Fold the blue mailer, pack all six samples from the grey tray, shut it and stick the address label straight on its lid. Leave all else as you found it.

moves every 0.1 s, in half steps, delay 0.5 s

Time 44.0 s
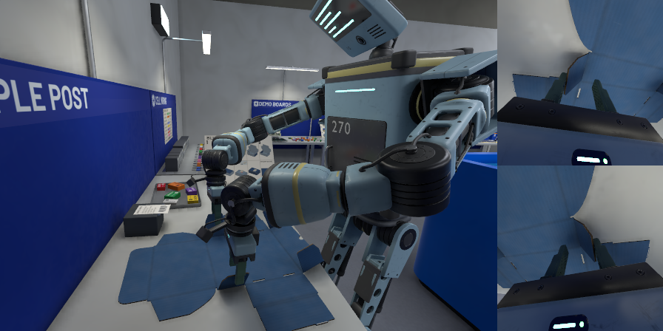C514 R476600442505599487469514594041e507526517 L495599377496599513470487595042e566525343

R517538458488498490500 L489536546516502500500
R513544470492500492500 L493542534512502498500
R509542480498498494500 L497542522506502496500
R504532490 L498534510
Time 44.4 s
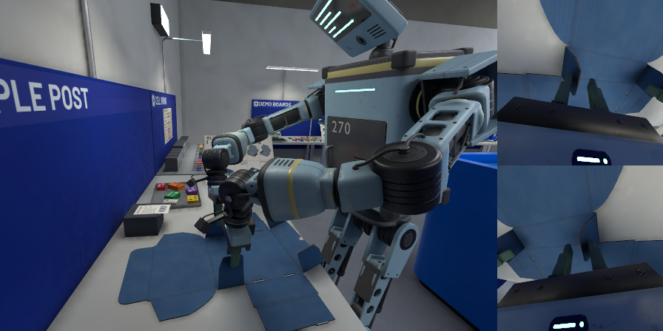C514 R480599430510596475470527591030e508528512 L491598389493596526471473592030e564527347

R502522496 L500522504
R500500502500500498500 L502500498500500498500
R500482506502500496505 L504482496500500496505
R496460516506498494500 L508460484498502492500
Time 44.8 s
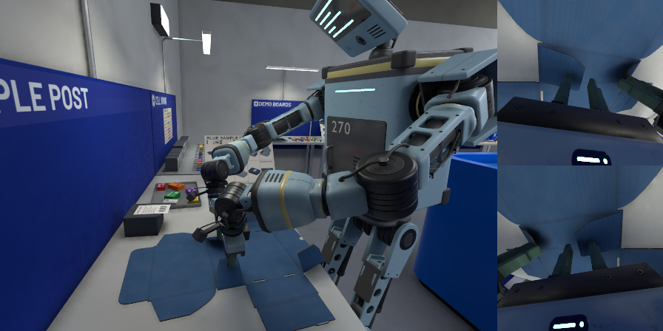C514 R483607423516594469470534589030e511533504 L489607397495594534472466590030e561532355

R493446530510496494500 L511446472496504488500
R487452544516496494500e480462515 L515452456492504486500
R483470550520498495500 L515470448486502484500
R477500545526500499500 L509502450480502485500
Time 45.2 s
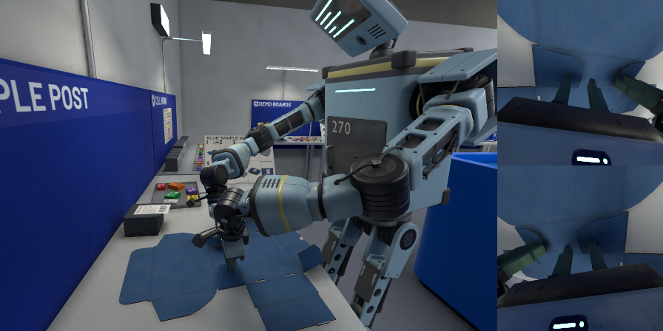C514 R484608423518594470471534589032e511534503 L490607397497594534471466590032e561533356

R479528537530498501500 L503528458474502485500
R481540531532498503500 L501542464472500485500
R481536529532500505500 L501538466472500487500
R488522518520500503500 L501522478482500490500
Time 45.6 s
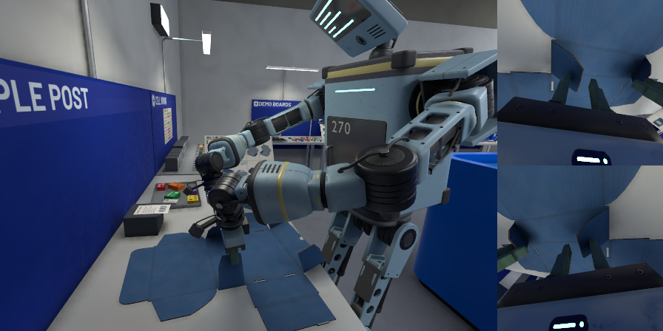C514 R481598431522596481470526592035e508527506 L493598388507596528470475592035e560526352

hold
hold
hold
R500500500500500502465 L500502500500500500465
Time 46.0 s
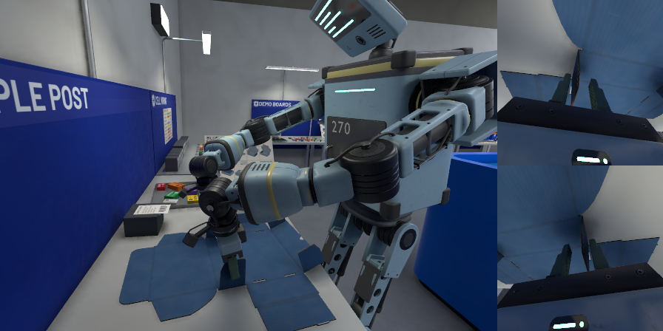C514 R476605439521598503469503595035e509526495 L493605380518598509469497595035e555526361

hold
R498500500500500500500
hold
hold
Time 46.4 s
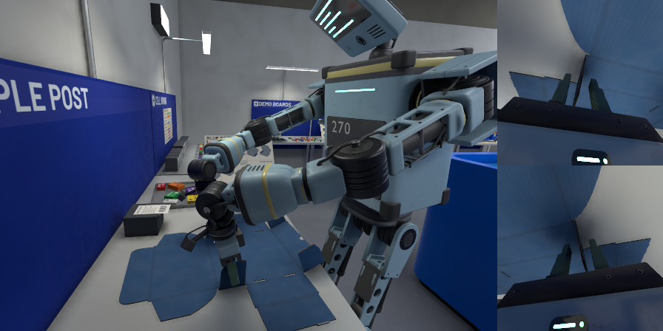C514 R476606440520598506469500595035e510526494 L493605379520598506469500595035e554526363

hold
R502500502500500502500 L500500500498500502500
R506498502498500512500 L504496502494500510500e513490466
R510494504497500524500 L508494504489500522500
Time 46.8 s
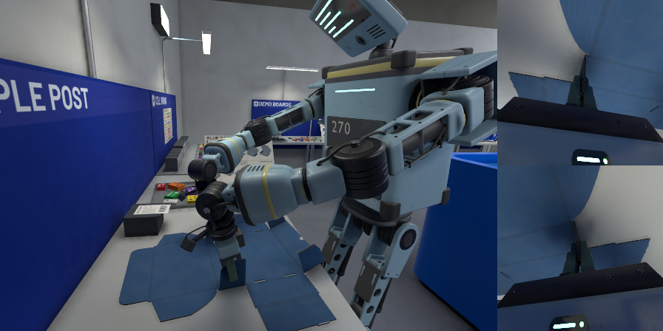C514 R476606439519598506468500595003e510526494 L493606379520598506469500595002e554526363

R514494504497502534500 L512492506483500532500
R516492504497502542500 L514490508479498537500
R518494506497502550500 L516490508473498547500
R522494505494504560500e497496544 L518490508470496557500
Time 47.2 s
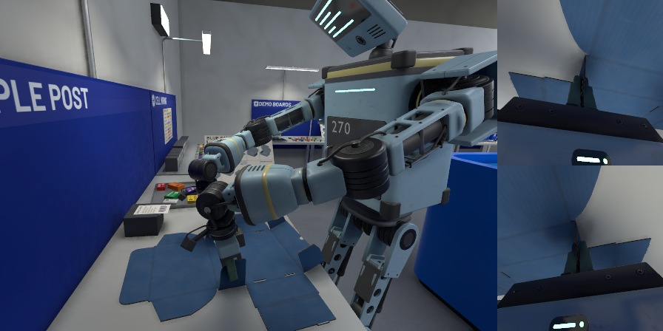C514 R476605440516599506469499595002e509526497 L494605379517599504469501595002e555525360

R526498507490506564500e503506532 L520492509472496561500
R526500509490504564500 L522496509474494561500
R522504507488504556500 L520498507478496557500
R518506508487502546520 L516500506483498546500
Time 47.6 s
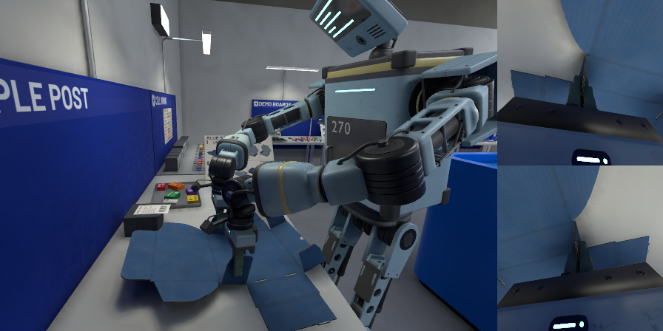C514 R479603440484599503472492596002e506525510 L497603381489599488467508594002e562523347

R512508506491500528500 L508500504491500530500
R504504500496500512500 L502502502496500512500
hold
hold
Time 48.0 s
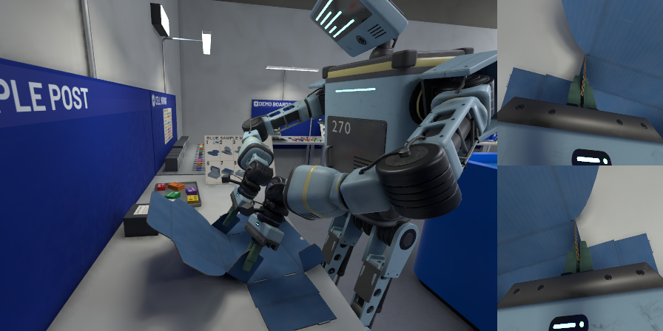C514 R484601441444583497479489597002e507526515 L501602383454583469460511591002e568526343

R504506502505500480500e492484502
R508510506511502450500
R510508506512502432500
R516508506512502428500
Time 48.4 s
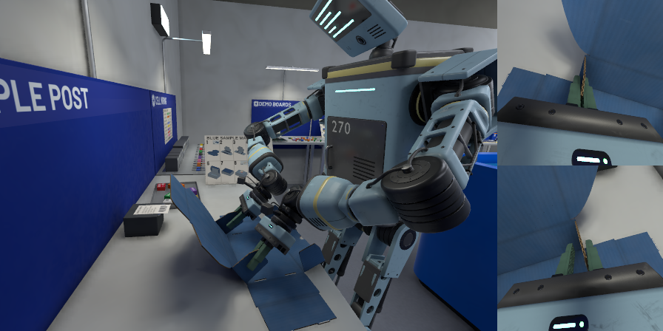C514 R486602442430571493482492598022e510532516 L503602383440572465458509590002e571531342

R518504504512502428500e490480484
R518502504512502426500e493488470 Le496496500
R516500504512502428500
R516498504512502432500 L498500498500500502500
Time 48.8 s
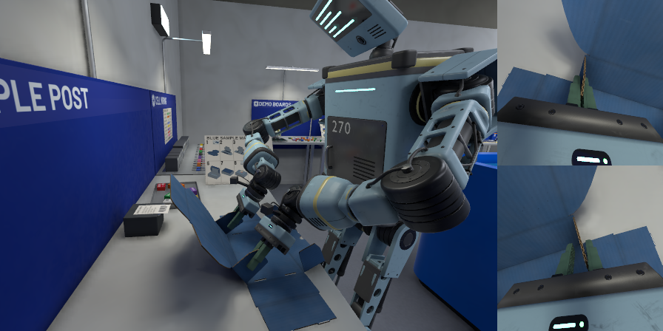C514 R487603443448586498480491598022e508529516 L503602383440572465458509590002e571531343

R516496502509502446478
R510496500503500472500
L500500500
hold
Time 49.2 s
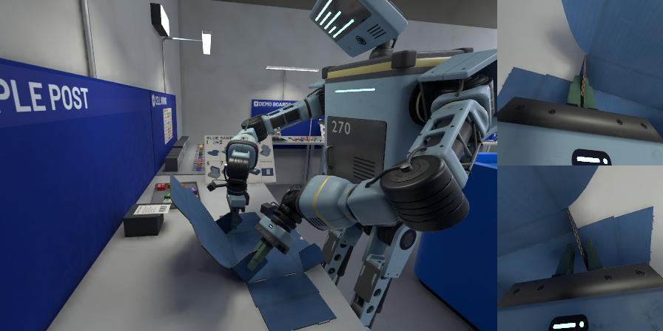C514 R491604444500600507477493597022e506525513 L503602383440572465458509590002e571531343

L500502500500500502538
hold
hold
L500500500
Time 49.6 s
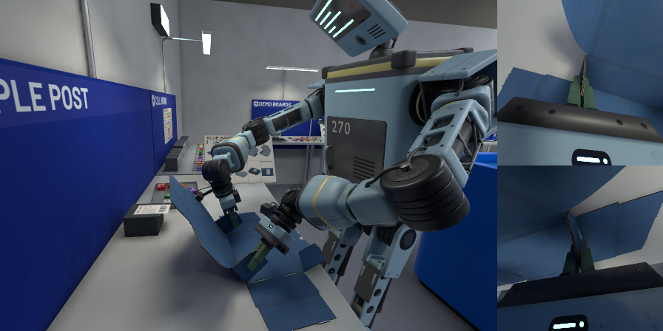C514 R493604444532594513475495597003e508527504 L503602383440572465458509590002e571530342

hold
hold
R502504502496500506500 L510486502502504502500
R504510504491496520500 L534454507506510506500
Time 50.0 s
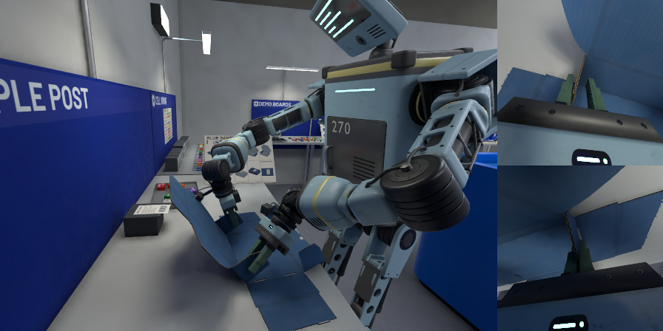C514 R493604444532594513475495597002e508527503 L503602383440571465458509590032e571531342

R508516508485494534500 L554434511508516508500
R510520510481492545500 L566434514508518508500e541470449
R512522510481492547500 L575452518506514508500e537482461
R510520508485492542500 L583476522502506506500e534504481
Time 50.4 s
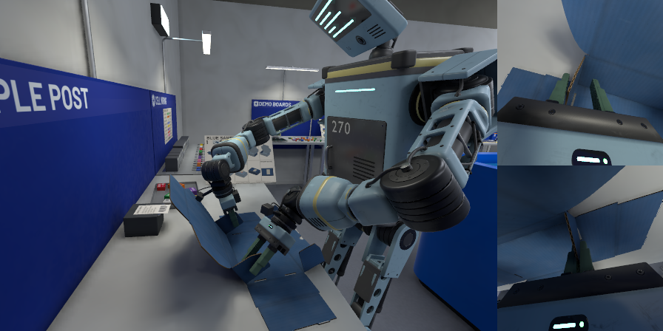C514 R493604444532594513475495597002e508527503 L503602383439571465458509591040e571531342

R506516504489496532500 L587500524500500506500e528524497
R504512502493498520500 L585522524e524538507
R502508500496498512500 L571544520500500502500e520546511
L544558515e514542516
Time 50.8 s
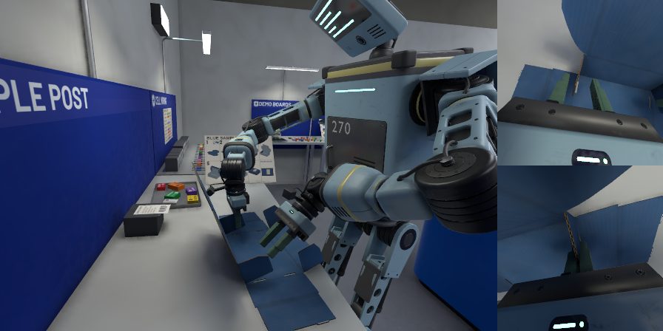C514 R495607446500600501471499596002e508528518 L518588387431569478470501595040e580525331

R500502500500500502500 L526558509e508534518
L514546506e506524514
L510532504500500500460e504516510
Le502506506
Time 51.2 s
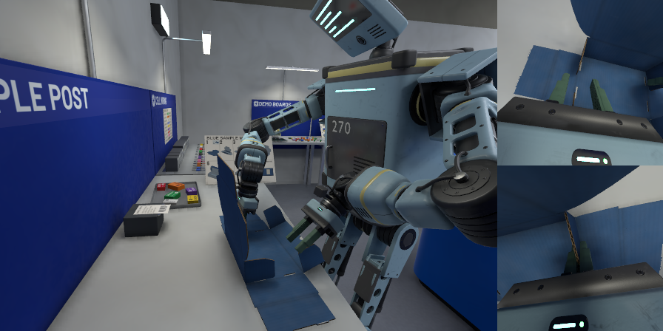C514 R496609447483598494469500595002e509529523 L534590391429567478470500595040e585530331

hold
R500502500500500500500
hold
hold
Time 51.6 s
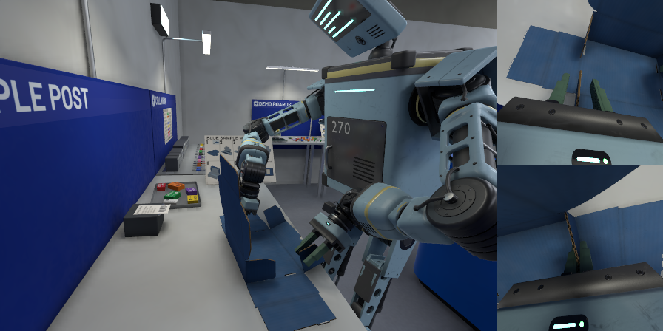C514 R496609446482598494469500595002e509529523 L539601393429567478470500595039e587537334

L498502500502500492500
L494504500505500480500
L488508498509502466500
L484512496513502454500
